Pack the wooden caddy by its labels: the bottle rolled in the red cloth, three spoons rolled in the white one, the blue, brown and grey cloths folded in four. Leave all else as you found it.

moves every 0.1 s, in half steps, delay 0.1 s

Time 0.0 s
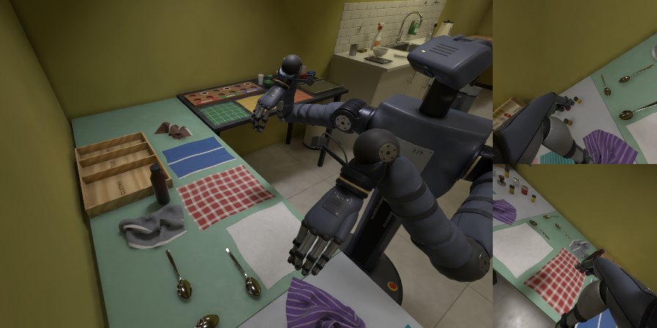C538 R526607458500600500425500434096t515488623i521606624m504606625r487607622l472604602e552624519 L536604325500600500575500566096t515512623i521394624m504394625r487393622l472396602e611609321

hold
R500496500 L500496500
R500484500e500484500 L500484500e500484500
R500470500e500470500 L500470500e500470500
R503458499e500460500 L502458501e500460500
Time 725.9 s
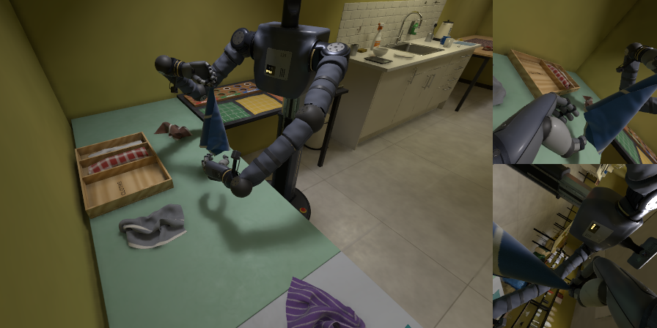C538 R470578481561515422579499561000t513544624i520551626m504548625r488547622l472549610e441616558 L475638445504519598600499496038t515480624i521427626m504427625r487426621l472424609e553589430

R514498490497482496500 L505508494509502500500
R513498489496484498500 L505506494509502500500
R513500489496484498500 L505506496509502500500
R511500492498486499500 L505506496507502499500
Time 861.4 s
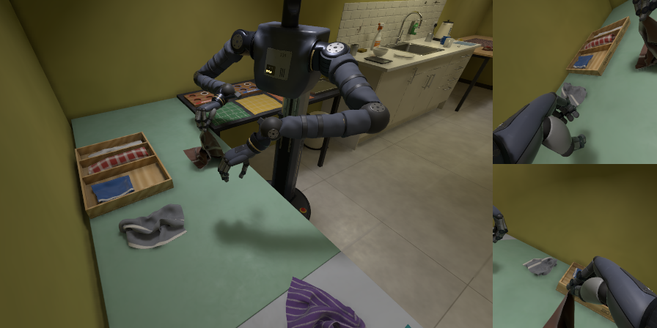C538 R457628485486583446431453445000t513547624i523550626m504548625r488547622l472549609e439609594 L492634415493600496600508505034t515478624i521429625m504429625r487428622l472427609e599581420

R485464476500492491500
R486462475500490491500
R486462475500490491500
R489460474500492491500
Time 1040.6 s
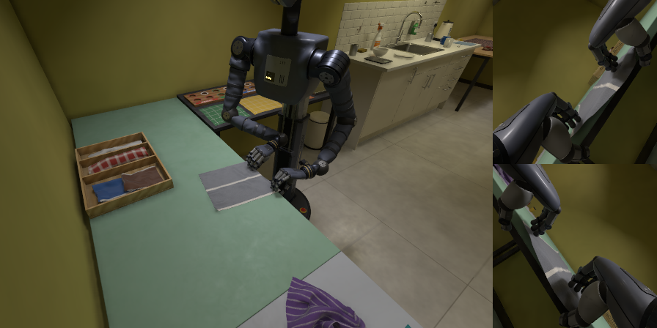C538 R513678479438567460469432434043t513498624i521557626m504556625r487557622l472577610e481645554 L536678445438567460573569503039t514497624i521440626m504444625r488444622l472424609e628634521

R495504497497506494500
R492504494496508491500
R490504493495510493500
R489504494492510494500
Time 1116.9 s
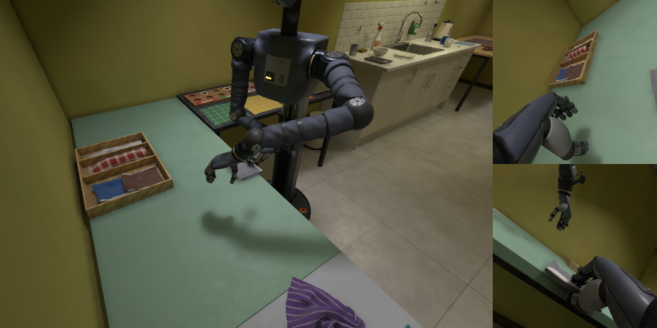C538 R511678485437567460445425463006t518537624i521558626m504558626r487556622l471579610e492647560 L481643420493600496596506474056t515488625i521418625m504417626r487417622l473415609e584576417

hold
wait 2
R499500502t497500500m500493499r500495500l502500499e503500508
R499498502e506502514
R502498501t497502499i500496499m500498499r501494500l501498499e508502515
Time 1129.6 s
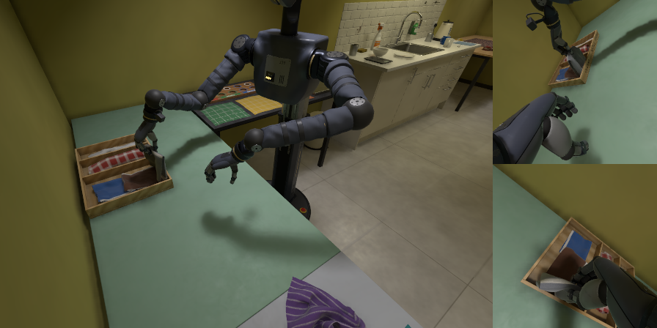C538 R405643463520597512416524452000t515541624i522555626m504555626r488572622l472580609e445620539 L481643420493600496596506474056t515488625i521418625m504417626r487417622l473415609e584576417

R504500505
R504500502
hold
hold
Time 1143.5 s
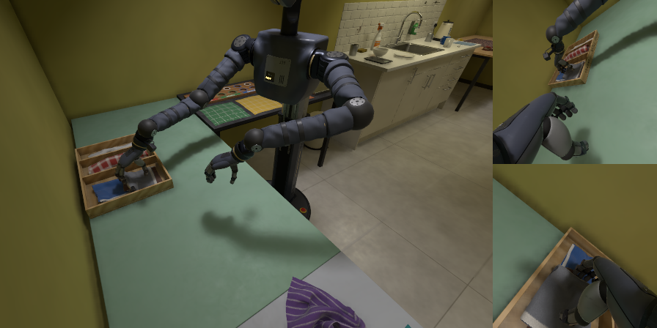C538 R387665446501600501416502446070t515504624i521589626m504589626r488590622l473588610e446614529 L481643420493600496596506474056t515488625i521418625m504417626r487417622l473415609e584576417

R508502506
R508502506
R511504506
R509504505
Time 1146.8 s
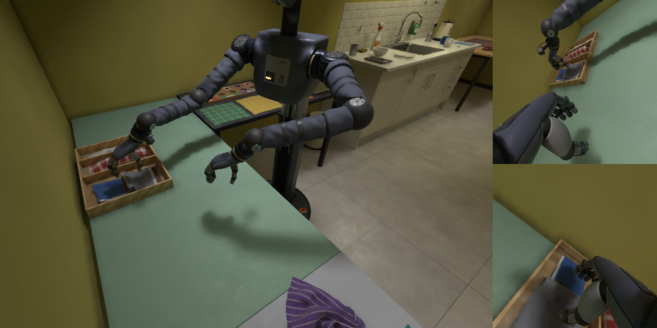C538 R382655443493600496416491446070t515504624i521589626m504589626r488590622l473588610e445613530 L481643420493600496596506474056t515488625i521418625m504417626r487417622l473415609e584576417

R518470518497496505500
R526462532495494506500
R537460542496492507500
R545466548499490506500e493528569
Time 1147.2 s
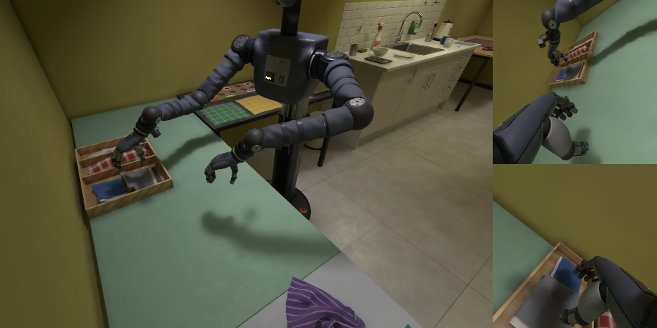C538 R388648449488599492419486443070t515504624i521589626m504589626r488590622l473588610e444620540 L481643420493600496596506474056t515488625i521418625m504417626r487417622l473415609e584576417

R548472555500488504500
R550480560500486504500
R552482561498486504500
R553484562498488504500
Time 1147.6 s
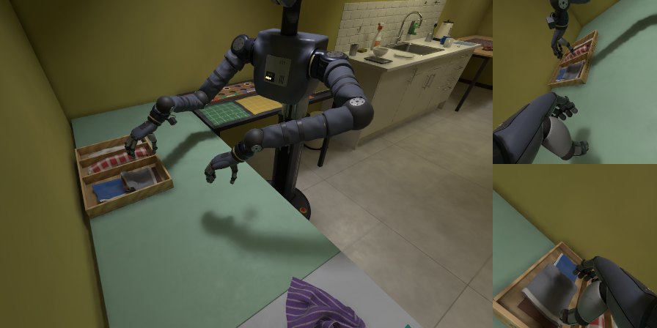C538 R399642462484598490426481435070t515504624i521589626m504589626r488590622l473588610e444625557 L481643420493600496596506474056t515488625i521418625m504417626r487417622l473415609e584576417

R553488562501488503500
R553490559502486501500
R554492557500486500500
R554492557501486498500
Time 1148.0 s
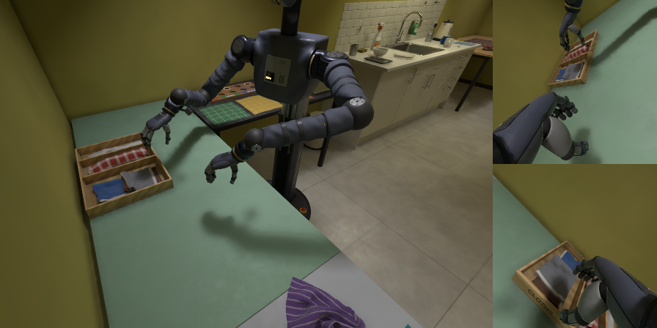C538 R411640475483598488433480429070t515504624i521589626m504589626r488590622l473588610e445628573 L481643420493600496596506474056t515488625i521418625m504417626r487417622l473415609e584576417

R554492557500484496500
R554494556501484494500
R554494553501484494500e501484568
R549496548500486496500
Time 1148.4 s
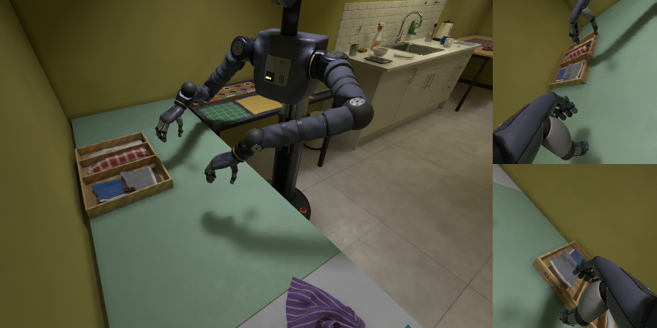C538 R424638489488598486443482420070t515504624i521589626m504589626r488590622l473588610e446626588 L481643420493600496596506474056t515488625i521418625m504417626r487417622l473415609e584576417

R544498541502488496500
R533500531501490498500
R523500521501492498500
R512500511
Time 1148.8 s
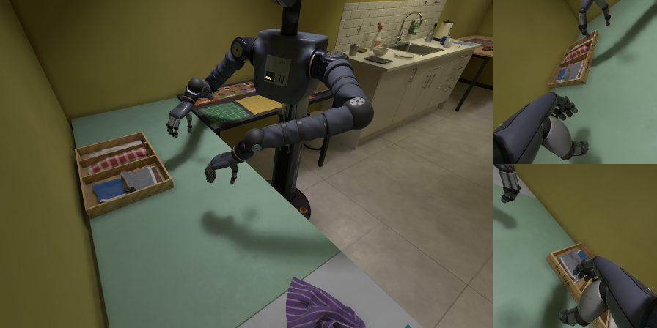C538 R431638494490598485448482417070t515504624i521589626m504589626r488590622l473588610e448623597 L481643420493600496596506474056t515488625i521418625m504417626r487417622l473415609e584576417

hold
hold
hold
hold
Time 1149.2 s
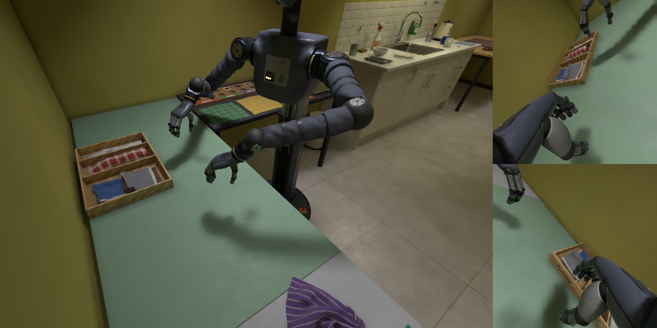C538 R431638495491599486448483416070t515504624i521589626m504589626r488590622l473588610e447623598 L481643420493600496596506474056t515488625i521418625m504417626r487417622l473415609e584576417

hold
hold
hold
hold
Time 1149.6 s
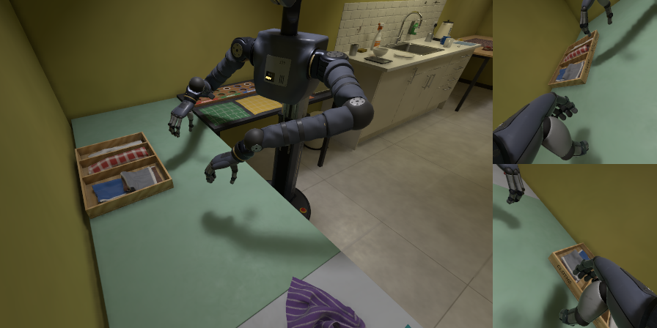C538 R431638495491599486448483416070t515504624i521589626m504589626r488590622l473588610e447623598 L481643420493600496596506474056t515488625i521418625m504417626r487417622l473415609e584576417

hold
hold
hold
hold
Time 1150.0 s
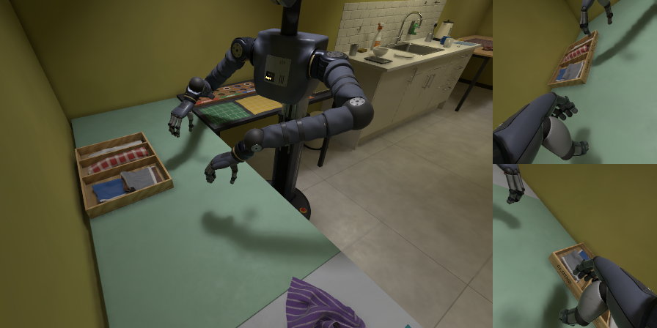C538 R431638495491599486448483416070t515504624i521589626m504589626r488590622l473588610e447623598 L481643420493600496596506474056t515488625i521418625m504417626r487417622l473415609e584576417

done
